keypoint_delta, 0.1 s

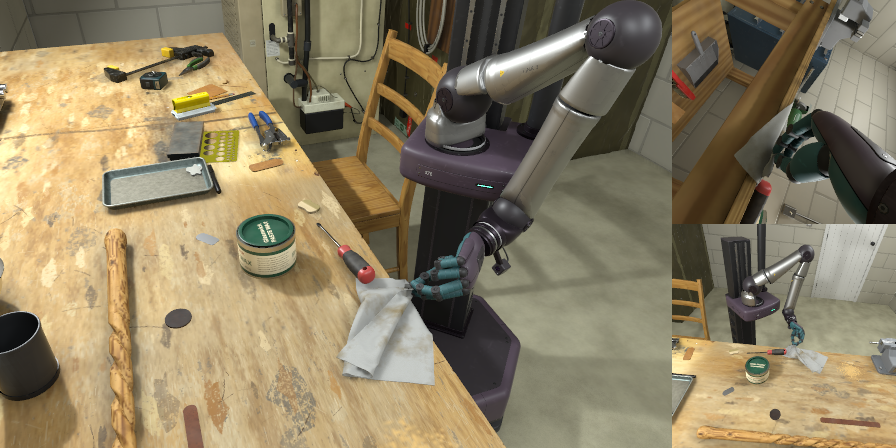R 149 623 700, -96 27 -5, 5 0 -100, 0, tips 16 44 123, 24 55 125, 6 52 124, -10 43 56, -22 42 51. Camera 1439, 0 57 82, 100 -1 0

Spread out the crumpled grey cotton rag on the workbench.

R500500500t499499500i499502499m500504500r500498504l501498502
